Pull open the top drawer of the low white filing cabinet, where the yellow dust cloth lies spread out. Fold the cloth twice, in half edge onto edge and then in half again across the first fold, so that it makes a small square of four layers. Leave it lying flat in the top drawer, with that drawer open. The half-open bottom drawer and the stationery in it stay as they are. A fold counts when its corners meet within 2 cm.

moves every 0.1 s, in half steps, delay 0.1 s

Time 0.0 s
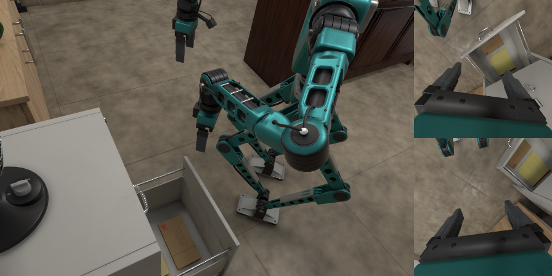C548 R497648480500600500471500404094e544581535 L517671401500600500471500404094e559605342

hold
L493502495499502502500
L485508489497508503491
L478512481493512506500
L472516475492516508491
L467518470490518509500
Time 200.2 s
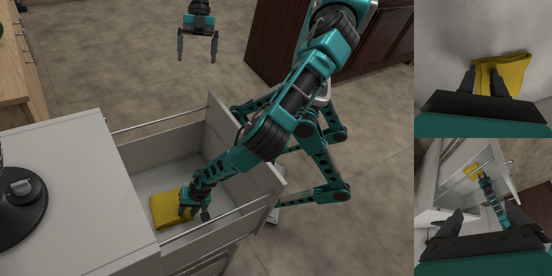C548 R506632446502574433600500503094e548554530 L507737370479598498403479490034e544616355

L504506502500500504500
L506504501500500504497
L508504501500500504500
L506504501498500504497
hold
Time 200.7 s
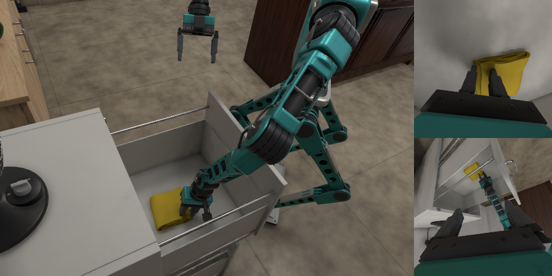C548 R506632446502574433600500503094e548555530 L507737371475597498404475490026e547617354

hold
L504504500501500498500
hold
hold
L504504500501500503497
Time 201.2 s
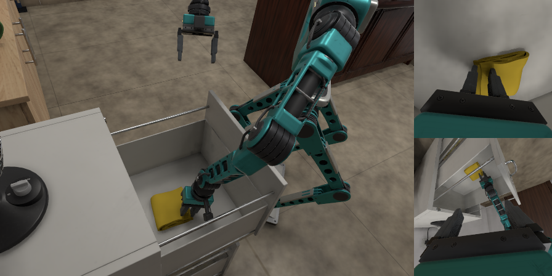C548 R506632446502574433600500503094e548555530 L507737371475597497404474490026e547617354

L506504501500500504500
L506504501498500504500
hold
L503504499500500500497
hold
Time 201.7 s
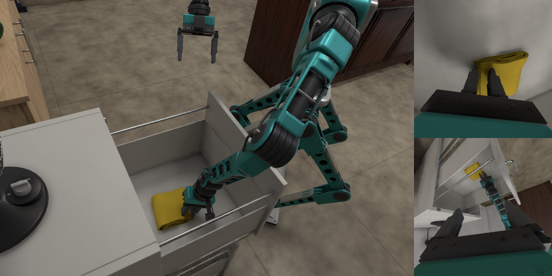C548 R506632446502574433600500503094e548554530 L508737371472596497405471490021e549618353

hold
hold
hold
L502500501501500494500
L502498501500500489504
L500494500501500487500
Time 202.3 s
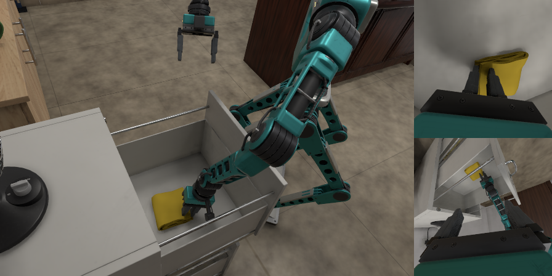C548 R506632446502574433600500503094e548554530 L508736371476597498403476490024e547617353

L501490498501500487500
L501486498500500491497
L502484501501500494500
L500480500
L498480499
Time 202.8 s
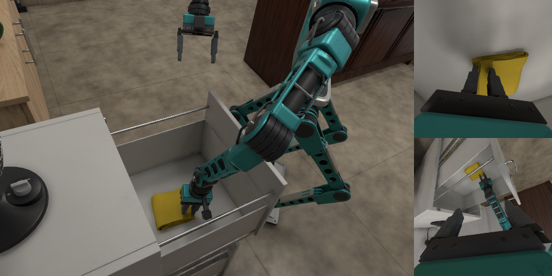C548 R506632446502574433600500503094e548554530 L508732371482598498402482490022e544612353

L497482501500498500504
L496482498501496498508
L497480497501494498500
L494478498501492498505
L492478499500492496500
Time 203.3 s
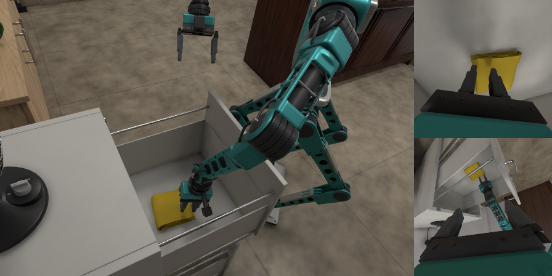C548 R506632446502574433600500503094e548554530 L507726370484599498403484484035e545608350

L494480499500492496505
L496482498501492498500
L498484499501494498500
hold
hold
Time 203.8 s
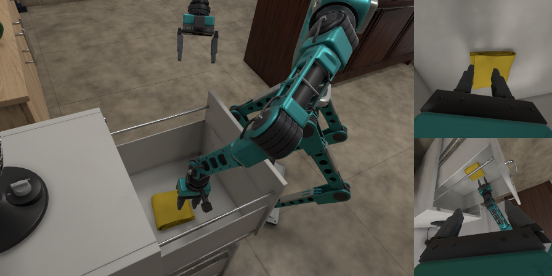C548 R506632446502574433600500503094e548554530 L506722370486599497403486479040e545605349

L500500500
hold
L500496500500500500506
L499486502
L498474504501500498514
L498462506
L499454508501500498508
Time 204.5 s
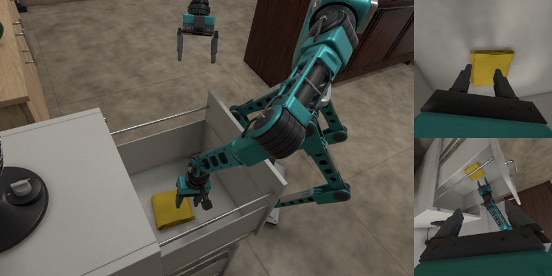C548 R506632446502574433600500503094e548554530 L506718370487599498403487479054e546602347

L498448510499500497500
L497442512500500496508
L497436512502500496500
L499432508502500496509
L499428506502500496500
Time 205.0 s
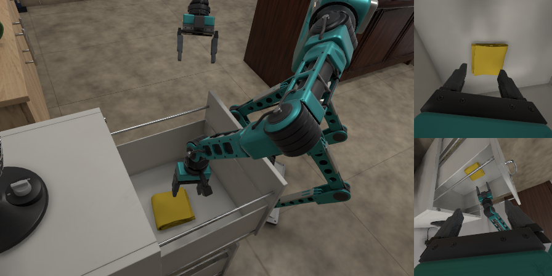C548 R506632446502574433600500503094e548555530 L505700373490599498403490479079e552593342

L498426506500500496508
L500424504500500496500
L502424505502500496507
L503422503502500496500
L504420500500500496500
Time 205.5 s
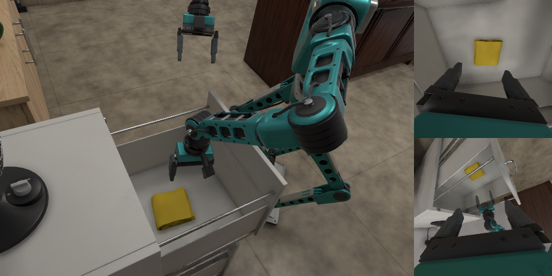C548 R506632446502574433600500503094e548555530 L505678375493600499402493479094e560585338

L504422500500500496500
L504424500502500496500
L504426502502500496500
L503428503502500496500
L501434503500500496500e513500495
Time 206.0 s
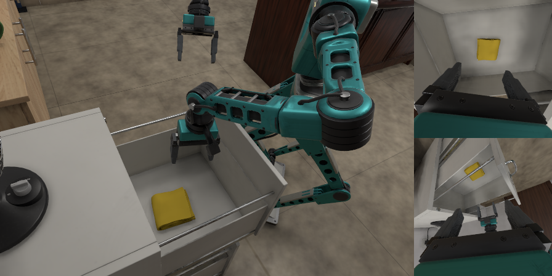C548 R506632446502574433600500503094e548555530 L507657375496600500402496479094e567580336

L500440500500500496500
L498444499502500496500
L498450499
L498458499501500498500
L500468500
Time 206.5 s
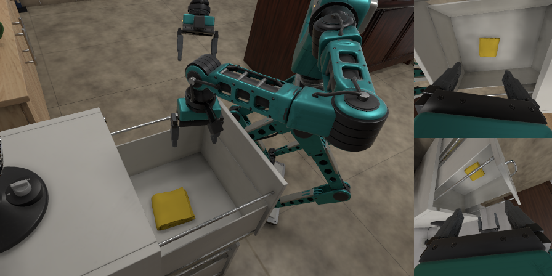C548 R506632446502574433600500503094e548555530 L507643375499600500402499479094e569580336

L502484501
L500496500
hold
L500500500
hold
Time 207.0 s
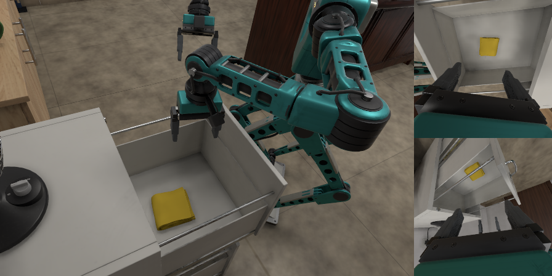C548 R506632446502574433600500503094e548555530 L507640375499600501402499479094e569580336

hold
hold
hold
hold
hold
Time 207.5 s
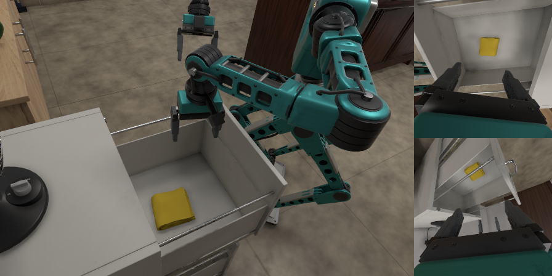C548 R506632446502574433600500503094e548555530 L507640375499600501402499479094e569580336

hold
hold
hold
hold
hold
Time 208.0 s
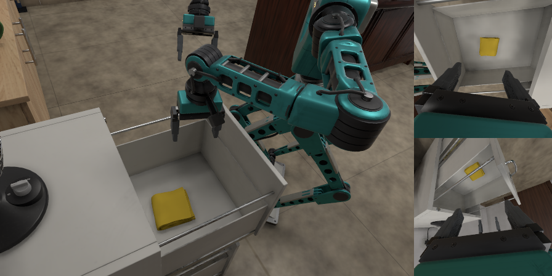C548 R506632446502574433600500503094e548555530 L507640375499600501402499479094e569580336

done
